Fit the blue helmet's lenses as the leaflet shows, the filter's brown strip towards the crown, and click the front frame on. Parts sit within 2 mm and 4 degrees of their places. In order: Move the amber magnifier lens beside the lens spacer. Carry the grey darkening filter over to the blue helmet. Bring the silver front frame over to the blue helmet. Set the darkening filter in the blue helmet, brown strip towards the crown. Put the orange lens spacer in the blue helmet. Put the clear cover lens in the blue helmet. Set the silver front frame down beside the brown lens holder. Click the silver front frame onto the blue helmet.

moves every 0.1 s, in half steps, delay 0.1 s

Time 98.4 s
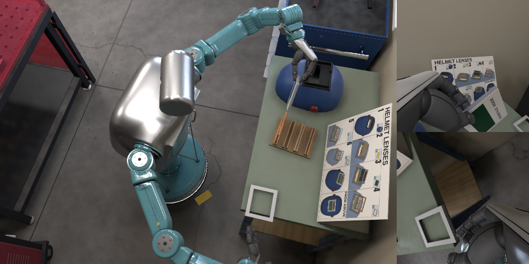C566 R529829296497510599527596491030t515524624i521569625m504569625e458804283 L574772423471567431408500539002t516463624i521445625m505446624e537793508

R498548516525520520500
R501552521525520517500
R503552525525518517500
R501548521522516517500
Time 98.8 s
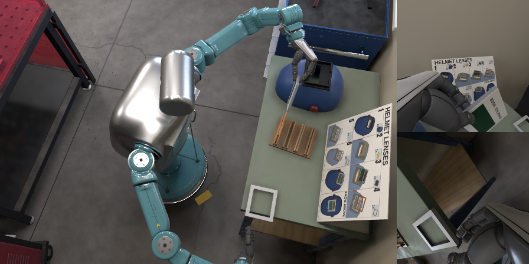C566 R529838299511491599513599507030t515524624i521569625m504569625e455811282 L574772423471567431408500539002t516463624i521445625m505446624e537793508

R499536517516512512500 Lt503463480i498523488m500515491
R500522510509510507500
R501510506505504504500
Li497521489m501513493
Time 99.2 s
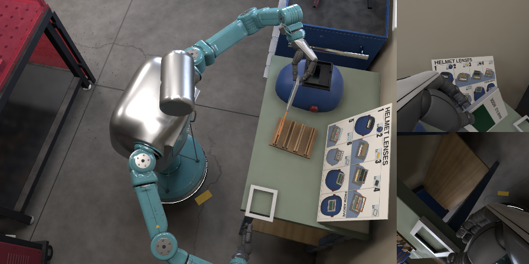C566 R530846303522480595505598519030t515524624i521569625m504569625e453816282 L574772423471567432408500539002t516463624i522445625m504446624e537793508

R500502500500500500500
hold
hold
R500498503 Lm502512494
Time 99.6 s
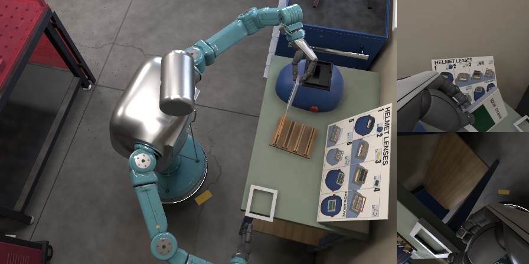C566 R530846303523480595505598520030t515524624i521569625m504569625e453816282 L574772423471567432408500539002t516463624i522445625m503446624e537793508

R502498507
R501500511
R502500517
R502500520
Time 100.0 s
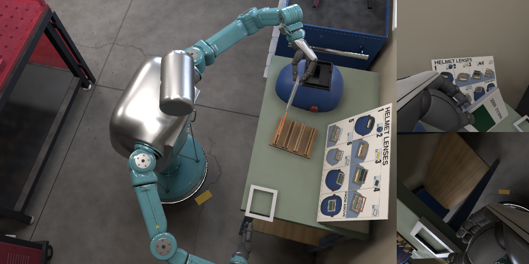C566 R530846304523480595505598520030t515524624i521569625m504569625e452816282 L574772423471567431408500539002t515463624i522445625m503446625e537793508

R504500521
R504500521
R504500524
R503500522
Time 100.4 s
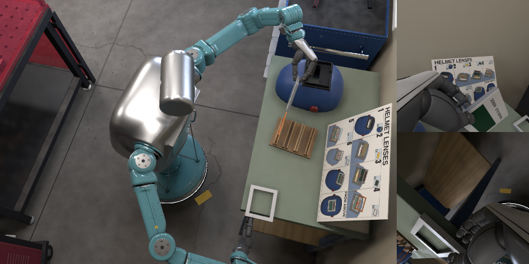C566 R531846309523480595505598520030t515524624i521569625m504569625e451816282 L574772423471567432408500539002t515463624i522445625m503446625e537793508

R504498518
R503498512 Li497522489m502513493
R503500510
hold
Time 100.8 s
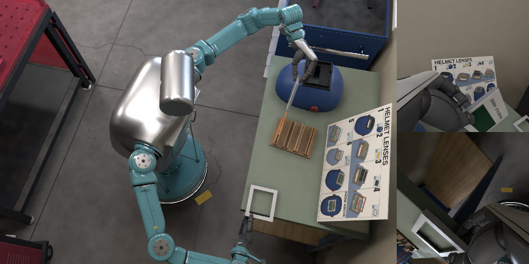C566 R532846313523480595505598520030t515524624i521569625m504569625e450817281 L574772423471567432408500539002t515463624i522445625m503446625e537793508

hold
Lt503463481i497523488m502514492
hold
Rt500503500i500497500m500497500 Lm500516490
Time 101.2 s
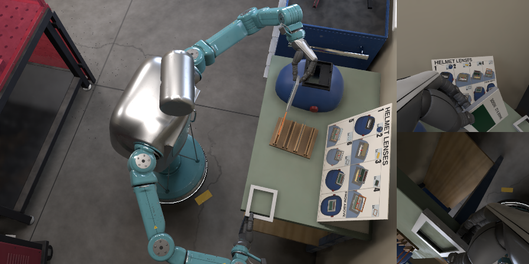C566 R532846313523480595505598520030t515524624i521569625m504569625e450817281 L574772423471567432408500539002t516463624i522445625m505445625e537793508

Rt500505500i500495500m500495500 Li496519490m496521487
Rm500495500
Rt500504500i500495500m500495500 Lt506462480m500517490
Rt500504500i500495500m500495500 Li496518491m501516492
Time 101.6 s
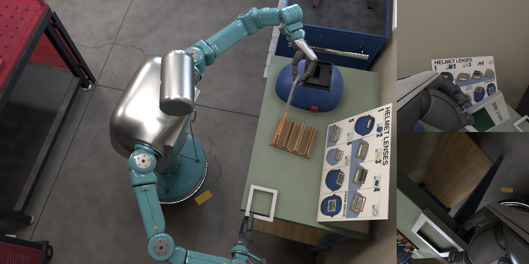C566 R532846313523480595505598520022t515528624i521565625m504565625e450817281 L574772423471567431408500539002t514463625i524447625m504445624e537793508

Rt500504500i500495500m500495500
Rt500504500i500495500m500495500
Rt500504500i500495500m500495500 Li498523488m503511494
Rt499504500i500495500m500495500 Li499525487m503509495
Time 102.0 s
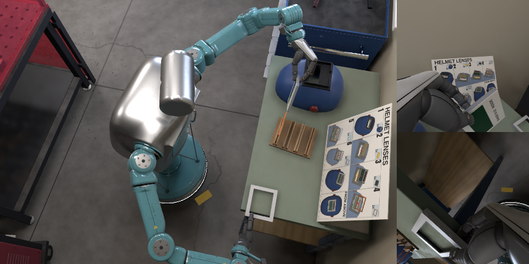C566 R532846313523480595505598520011t516533624i521559625m504559626e450817281 L574772423471567431408500539002t514463625i520445625m501447624e537793508

Rt499504500i500494500m500494500
Rt500504500i500494500m500495500 Li498522488m502513493
Rt501507498i500495498m500498499
Rt503522491i499486493m500495496
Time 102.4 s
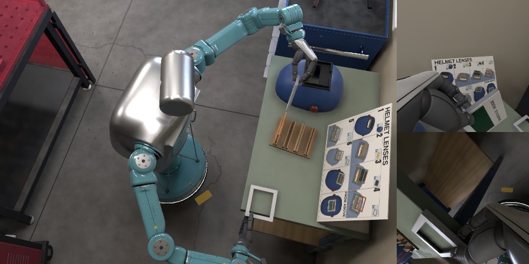C566 R532846313523480595505598520004t515535625i521555627m504553626e450817281 L574772423471567431408500539002t514463624i521445625m503446624e537793508

Rt505536481i498477487m501491493
Rt505537479i497476486m501489493 Li498523488m501514492
Rt505536480i497476487m501488494
hold
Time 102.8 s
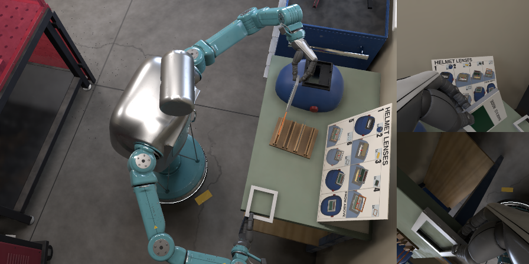C566 R532846313522479595505598520000t516539623i521552624m505552624e450817282 L574772423471567431408500539002t514463624i521445625m503446624e537793508

Li497522489m504510495
R500500500500502500500
Lm503512494
Lm501516491
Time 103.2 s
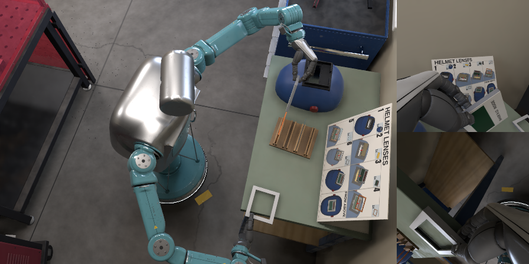C566 R532846313523479595505598520000t516539624i522552624m509551624e450817281 L574772423471567431408500539002t515463624i522445625m504445625e537793508

hold
hold
Li497522488m503513493
hold
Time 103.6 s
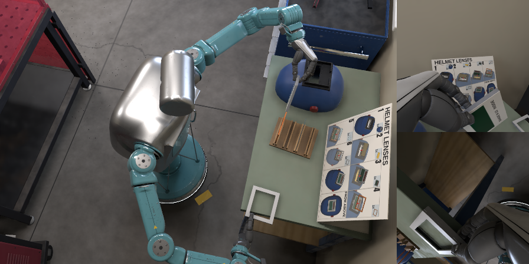C566 R532846313523479595505598520000t516539624i522552624m508551624e450817281 L574772423471567431408500539002t515463624i522445625m502446624e537793508

hold
R500498500t505536479i497478488m497488493 Lm499518490
R500494500 Li497521489m498519489
R500488500
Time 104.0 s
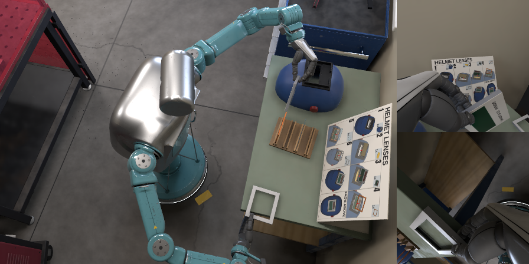C566 R532846313523479595505598520000t516539624i522552624m506551624e450817281 L574772423471567431408500539002t515463625i522446625m507445625e537793508

R500484500m503490495 Lt506462480m501515492
R500482500 Li498523488m501514492
R500480500 Lm502512494
R497480500m500488494
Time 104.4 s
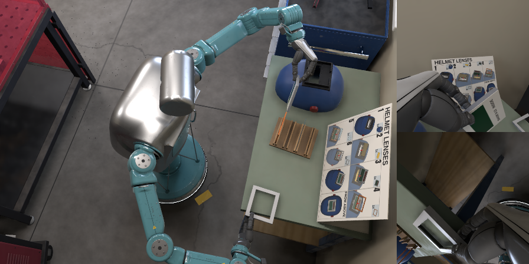C566 R532843313523479595505598520000t516539623i522552624m505552624e449816281 L574772423471567431408500539002t515463625i521445625m502447624e537793508

R497480500 Lm500515491
R500484500 Lm502513493
R500490500
R500496500
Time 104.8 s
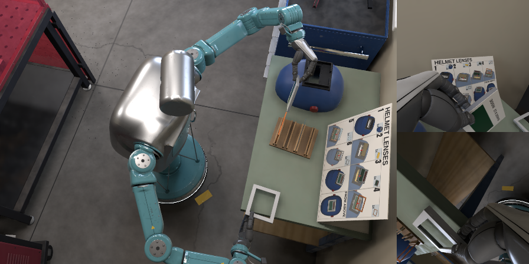C566 R532839313523479595505598520000t516539623i522552624m505551625e448814280 L574772423471567431408500539002t515463625i521445625m503446624e537793508

Lm499516490
hold
hold
Li498524487m500514492 B498501497
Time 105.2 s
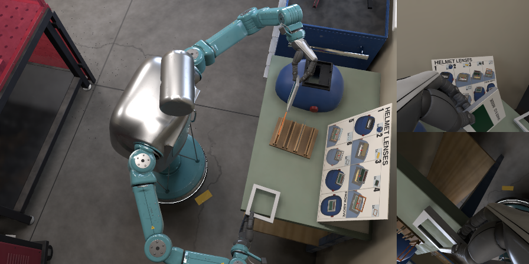C566 R532838313523479595505598520000t516539623i522552624m505551625e448814280 L574772423471567431408500539002t516463625i521445625m505447624e537793508

Lm501513493 B493504487
Lm500514492 B486508474
Li497522488m497518489 B480512461
Li497522489m498517490 B474516449
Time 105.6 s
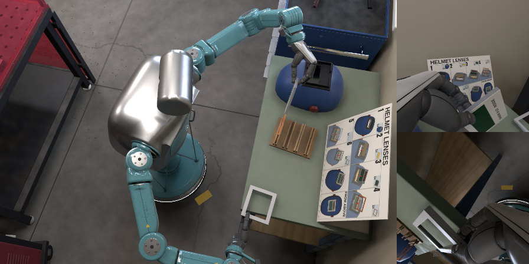C566 R525838312527479594506598520000t516539623i522552624m505551625e441814282 L572773420468567433410500543002t516463625i522446625m507446624e539793507

Lm501513493 B470519440
B467521434
Li498523488 B465523430
Li498524487m502511494 B464524428
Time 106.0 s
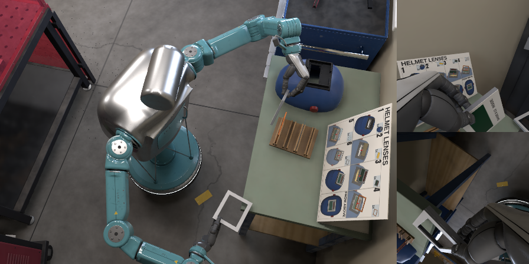C566 R496838308544479588509598519000t516539623i522552624m505551625e407814294 L561772406457567440419500558002t516463625i521445625m503447624e544793498

B465523429
B467521433
Lm501513493 B470519440
B475516449
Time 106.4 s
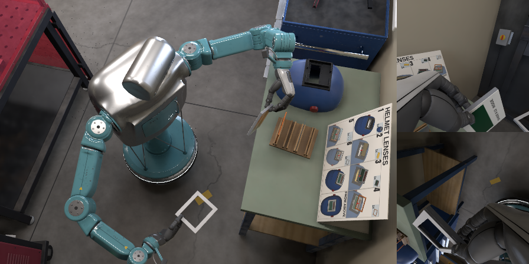C566 R460838311562479576513598516000t516539623i522552624m505551625e370814317 L545772393444567450433500575002t515463625i521445625m504446624e548793486

R502500501500498500500 B480512461
Lm503510495 B486508473
B493504486
R501500498
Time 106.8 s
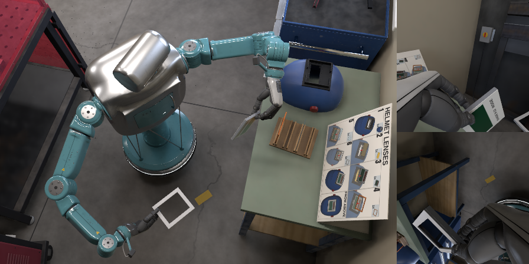C566 R439838317570479568515598514000t516539623i522552624m505551625e352814334 L534772387439567458443500582002t515463625i521445625m501447624e549793478

Lt505462480m502512494
hold
hold
hold
